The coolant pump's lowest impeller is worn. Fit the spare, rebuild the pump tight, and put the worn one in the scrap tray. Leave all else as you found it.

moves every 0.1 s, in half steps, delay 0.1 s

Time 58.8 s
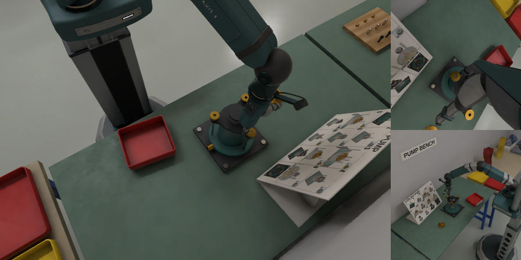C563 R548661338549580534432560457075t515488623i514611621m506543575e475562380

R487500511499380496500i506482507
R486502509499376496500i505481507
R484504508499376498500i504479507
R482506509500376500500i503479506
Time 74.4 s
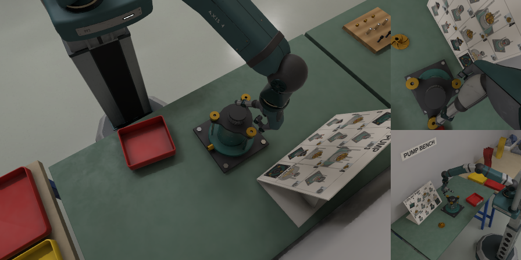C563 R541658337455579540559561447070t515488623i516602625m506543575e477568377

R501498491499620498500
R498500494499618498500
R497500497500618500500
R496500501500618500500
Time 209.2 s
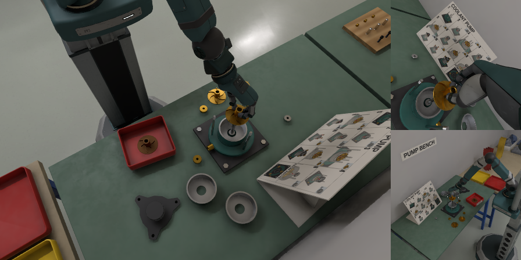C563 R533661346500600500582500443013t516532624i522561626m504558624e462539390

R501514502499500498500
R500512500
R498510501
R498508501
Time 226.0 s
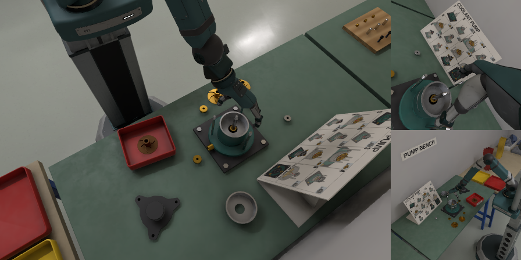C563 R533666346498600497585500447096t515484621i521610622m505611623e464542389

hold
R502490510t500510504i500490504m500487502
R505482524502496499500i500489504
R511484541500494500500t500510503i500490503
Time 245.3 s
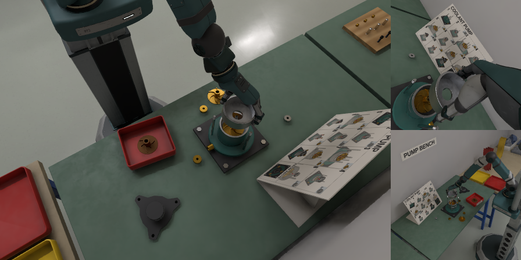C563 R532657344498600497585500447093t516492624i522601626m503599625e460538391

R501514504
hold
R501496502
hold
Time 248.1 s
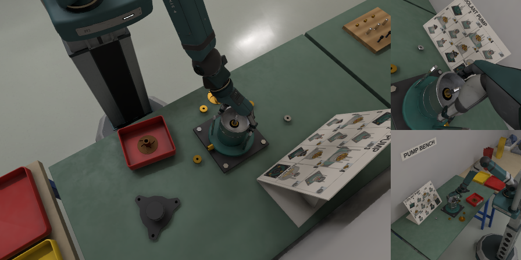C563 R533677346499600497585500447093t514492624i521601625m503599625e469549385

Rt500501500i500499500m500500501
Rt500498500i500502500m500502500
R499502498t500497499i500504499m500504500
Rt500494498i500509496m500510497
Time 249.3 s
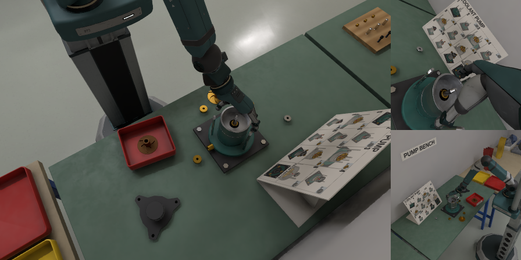C563 R533673346498600497585500447096t515483621i521610622m504611623e468547386

R500456500
R497470499
R497486499
hold
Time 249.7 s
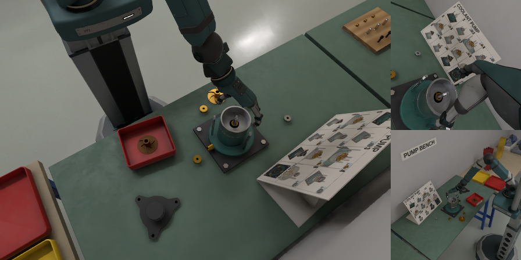C563 R532665347498600497585500447096t515483621i521610622m504611623e464541389

hold
hold
R499492513500498500500t500510504i500489503m500487502
R495486527t500511504i500488503
R492488541502496499500i500491503
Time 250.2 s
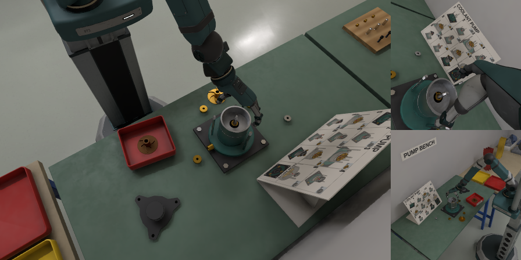C563 R532664347498600497585500448096t515485621i521608623m504609624e463540390

R489494551502494499500t500507501i500490501m500487500
R487500561502492499500t500504500i500486500m500488500
R483500568502490499500t500504500i501488500m500488500
R481502574502490499500t500512500i501489500m500488500
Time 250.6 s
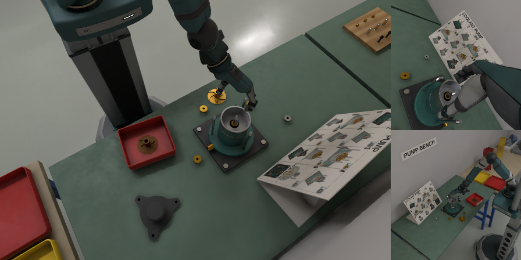C563 R530663358499600498587500451080t515496624i521592625m504591625e461537395

R483502573502490499500t500512500i500487500m500488500
R485510572502490499500t500511500m500489500
R486522570502490499500t500511500i500495500m500495500
R489546560503490501500t500511500i500497500m500497500
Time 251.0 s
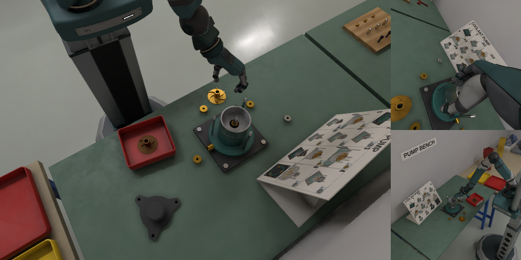C563 R526664373500600499591499458054t515508624i521577625m504577625e461534401

R492568552503490501500t500503500i500497500
R493580550502492499500t501513498i500488498m500494499
R491582548502492499500t500502500i500498500m500499500
R490580540500492500500t501517497i500492498m500495499
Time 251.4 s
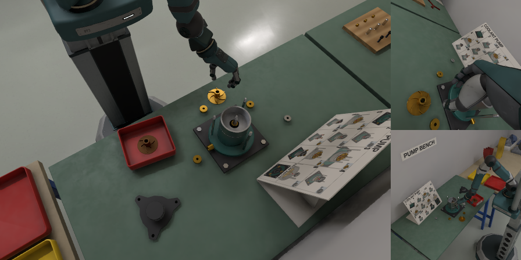C563 R524677385500600500593500464041t516517624i521571625m504573625e469540402

R492576531500494500500t499498501i500506501m500503501
R496558519
R498538507t499493501
R499518503
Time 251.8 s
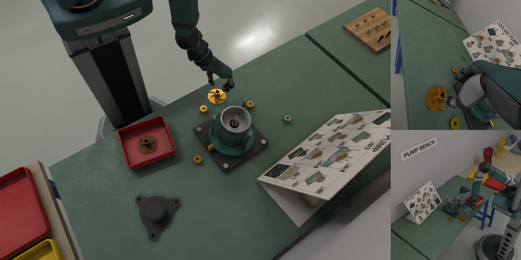C563 R522692391499600500595501468034t515523624i521571625m504573625e480553401

Ri500501500
hold
R500500500
R500502500
R500514500
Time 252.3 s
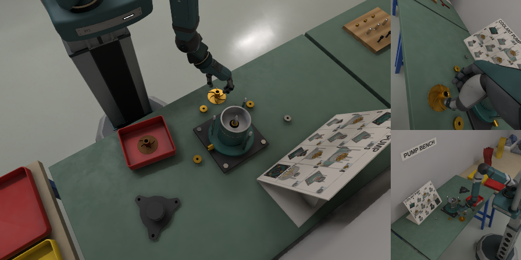C563 R522695391500600500595500468039t515520624i521574625m504574626e481555401

R497526499
R499532498
R501532497
R500526500
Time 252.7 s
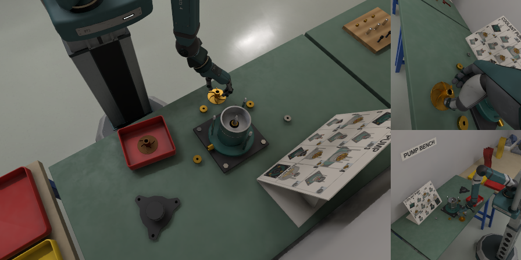C563 R522700391500600500595500468039t515520624i521574625m504574626e484559400

R498518501
R500508500
hold
R500500500
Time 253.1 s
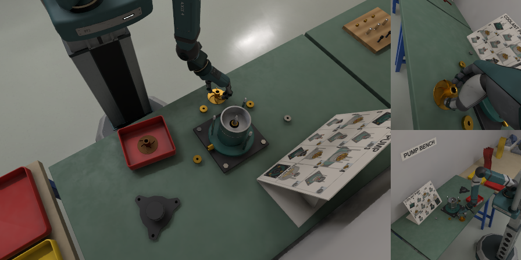C563 R522704391500600500595500468039t515520624i521574625m504574626e486563399

hold
Rt500506500i500494500m500493500
Rt500512500i500488500m500487500
Ri500488500m500487500
Rt500510500i500495500m500494499
Rt500499500i500497500
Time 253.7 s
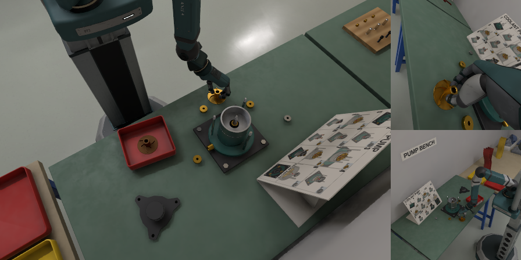C563 R522704391500600500595500468018t515529624i521563626m504562626e486563399

Rt501505498i500495498m500498499
Rt502512495i499489496m500495498
Rt502519493i499487495m500493497
Rt502518494m500495498
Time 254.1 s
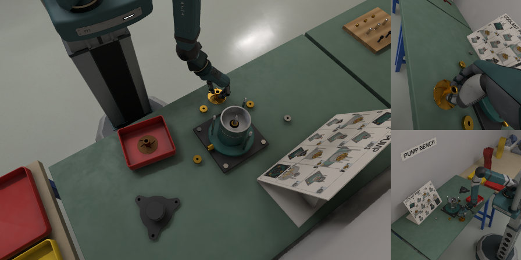C563 R522704391500600500595500468015t515531624i521562625m504560624e486563399

Ri499487496
hold
R500498500
R500496500t502518494
R500488500
R498480501
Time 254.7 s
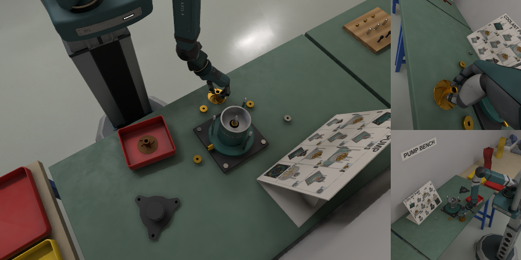C563 R522704391500600500595500468014t515531623i520562625m504559624e486563399

R498470501
R500458500
R502438495500502500500
R504422488
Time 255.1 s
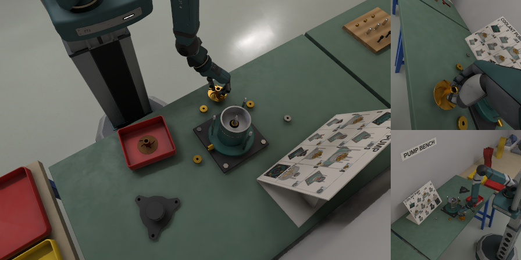C563 R522697391500600500595500468014t515532623i520562625m504559624e483557400

R503412480500504500500
R505412473500506500500
R506420472500506500500
R505432474500506500500
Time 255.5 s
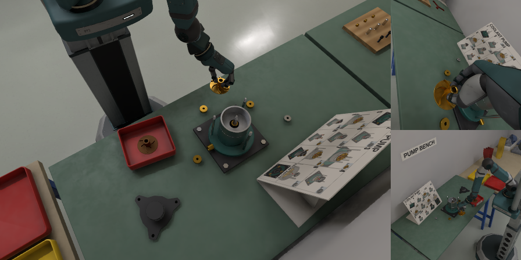C563 R523680387500600500594500465014t515532623i520562625m504559624e472542402

R503438475500506500500
R505438474500506500500
R506442470500506500500
R507448461500506500500
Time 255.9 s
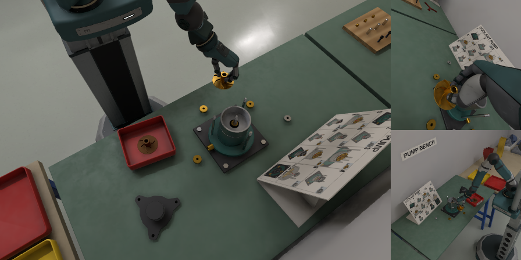C563 R524666382500600500592500461014t515532623i520562625m504559624e461533404

R511464444500510500500
R515476428500512500500
R518486418501514502500
R519488416500514500500
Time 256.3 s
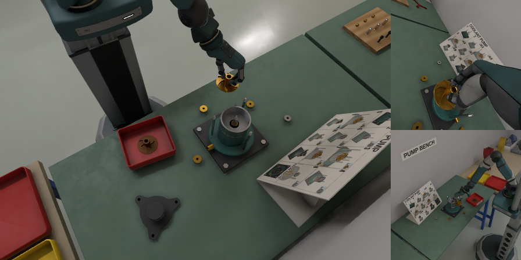C563 R527658371500600500589500455014t515532623i520562625m504559624e457531402

R518488418500512500500
R516492423500512500500
R515504432499510498500
R511518444497508499500
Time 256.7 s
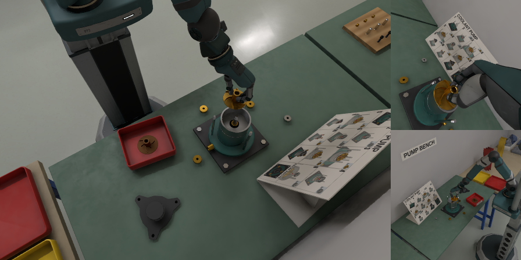C563 R531656354500600501584501446014t515532623i520562625m504559624e458534395

R504524466
R499524485
R497514497
hold
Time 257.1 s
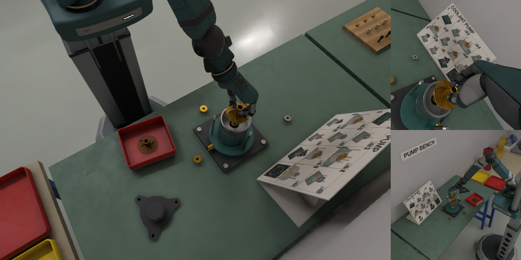C563 R533660346500600500582500443014t515532623i520562625m504559624e461539391

hold
R500498500t502517495i500486495
R500500500
R500506500
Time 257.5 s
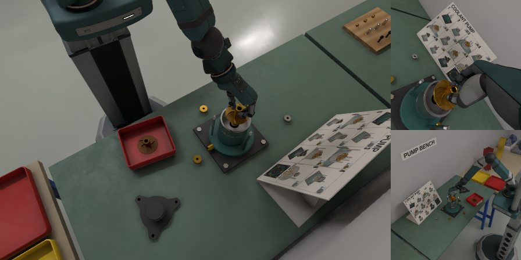C563 R533661346500600500582500443014t515532623i521562625m504559624e462539390

R498512501
R500512500
R500510500
R500510500
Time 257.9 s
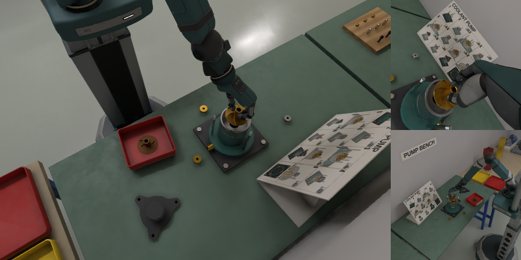C563 R533663346500600500583500443014t514532624i522562625m504559624e463540390

R498510501
hold
R500500500
hold
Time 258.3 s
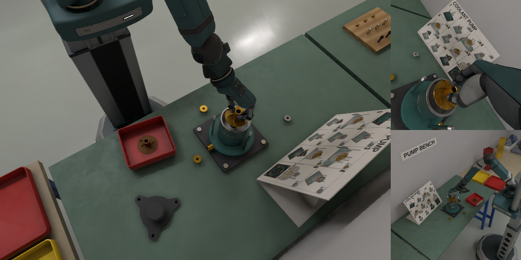C563 R532665346500600500583500443014t514532624i522562625m504559624e464541389

hold
R500508500
R500516500
R500520500
R498522501
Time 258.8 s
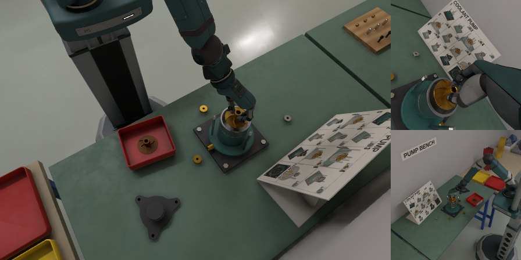C563 R533667346500600500583500444014t514532624i522562625m504559624e465543388

R498522501t504517495
R499522498
R499520498
R500514500
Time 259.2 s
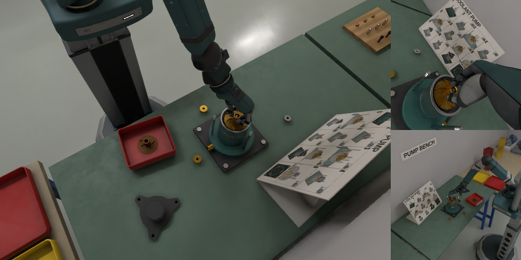C563 R532672346500600500582500443014t515532624i522562625m504559624e467546387

R500512500
R500512500
hold
hold
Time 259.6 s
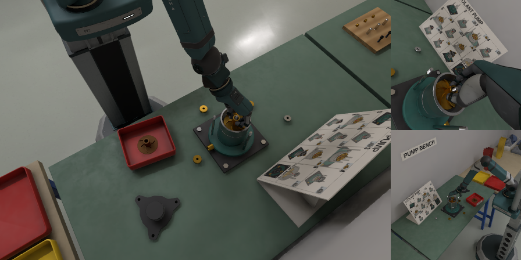C563 R532676346500600500582500443014t515532624i522562625m504559624e468548386

hold
R500500500t502513496i499489496m500497499
Rt501504499i500496499m500499500
Rt500499500i500501500m500501500
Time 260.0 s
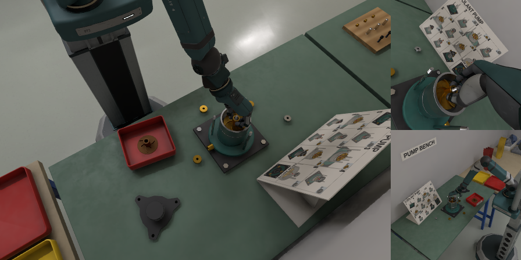C563 R532676346500600500582500443014t515532624i522562625m504559624e468548386

R500498500t500497500i500503500m500503500
Rt500495500i500505500m500505500
Rt500488500i500512500m500515501
Rt500490500i500510500m500513501
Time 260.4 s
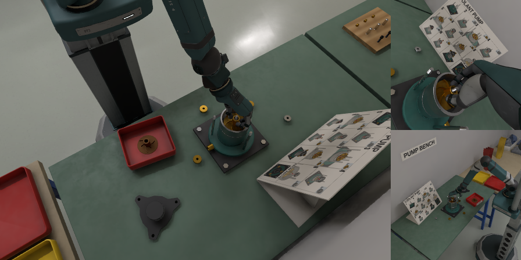C563 R533676346500600500582500443022t515527624i522566625m504563624e468548386

Rt500494500i499506500
hold
Rm500504501
hold
Rm500504501
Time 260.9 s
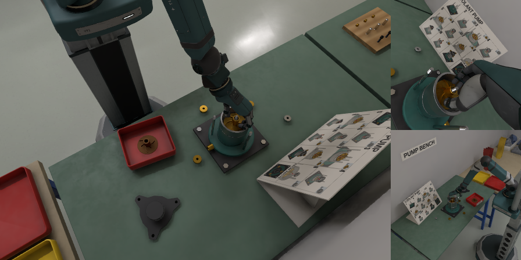C563 R532675346500600499582499443039t515519624i521574625m504572625e468548386

R502498499
R503482501m500504500
R503464501m500503500
R501448502m500499500
R505440502
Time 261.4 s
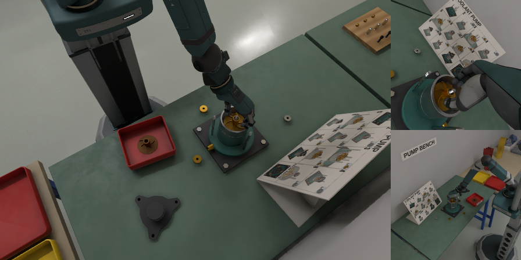C563 R533672346500600500583500444041t515519624i521574625m504576625e467545387

R529448508501496502500m500498500
R558462517501490502500
R578480526500488500500
R589498531500488500500
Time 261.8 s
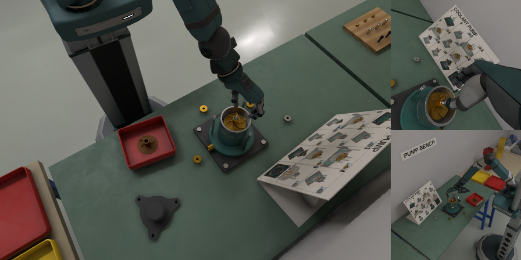C563 R539661348500600500584500446040t515519624i521574625m504574625e465541391

R594514533500486500500
R596526534500486500500
R593542535499488498500
R587556533499490498500
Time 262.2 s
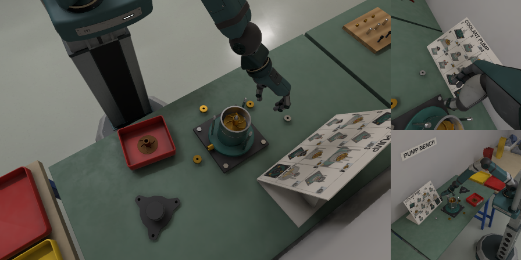C563 R559663354499600500589501455040t515519624i521574625m504574625e474550393

R578566530499490498500
R573572528499492498500
R568580526499492498500
R564584523499494498500
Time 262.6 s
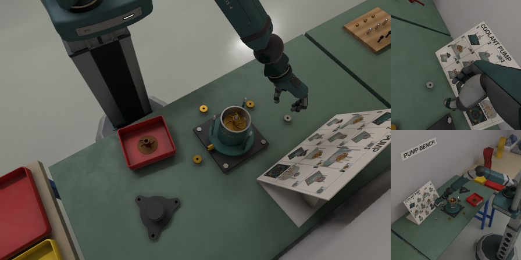C563 R576676361499600500593501462040t515520624i521574625m504574625e486567394

R552582519499494498500
R535572513
R517556506
R505538502
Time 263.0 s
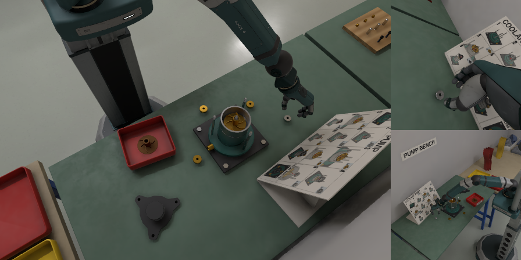C563 R587693365499600500594501466040t515520624i521574625m504574625e493587395

R501520502
R498506501499500498500
hold
hold
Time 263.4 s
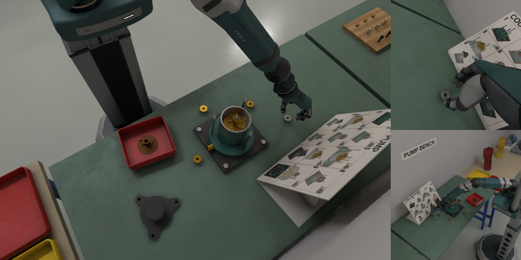C563 R588698365500600500594500466040t515520624i521574625m504574625e493592395

R499514498
R499528498
R497534499
R497532499
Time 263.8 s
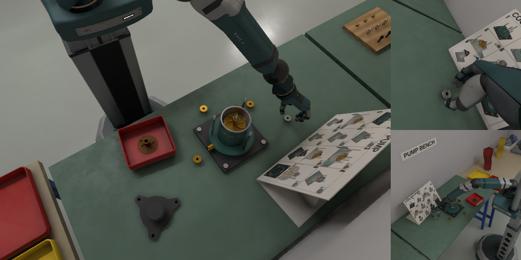C563 R588701365500600500594500466040t515520624i521574625m504574625e493595395

R498526501
R500518500
R500510500
hold
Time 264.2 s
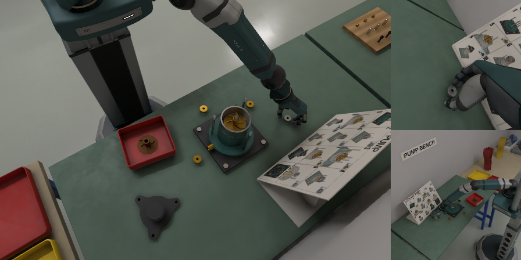C563 R587707365500600500594500466040t515520624i521574625m504574625e494600395

R500500500
hold
Rt500506500i500494500m500494500
Rt500512500i500488500m500488500
Ri500488500m500488500
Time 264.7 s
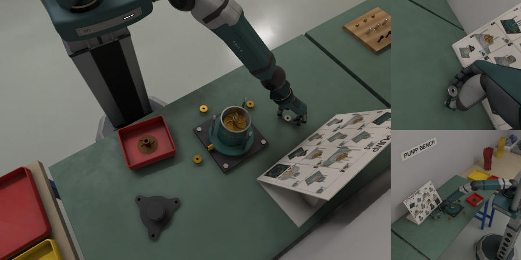C563 R588707365500600500594500466038t515520624i521573625m504573625e494601395

R500500500t500502500i500498500m500499500
Rt501506498i500496498m500499499
Rt502512496i500493497m500499498
Rt502515496i500490497m500495498
